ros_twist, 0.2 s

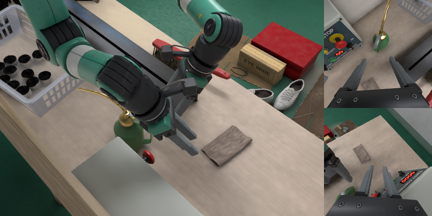R 452 -129 198, 35 40 -85, 75 -66 0, 28. L 323 -71 151, -24 -38 -89, -83 56 -1, 68. Base. Camera 717 -462 852, -45 42 -79, 69 72 -1

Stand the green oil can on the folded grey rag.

right_twist: {linear: {x: 0.016, y: -0.040, z: 0.046}, angular: {x: 0.00, y: 0.00, z: 0.00}}
right_gripper: {position: 0.028}
left_twist: {linear: {x: -0.039, y: -0.069, z: 0.022}, angular: {x: 0.05, y: -0.01, z: -0.58}}
left_gripper: {position: 0.068}
cmd_vel: {linear: {x: 0.000, y: 0.000}, angular: {z: 0.00}}
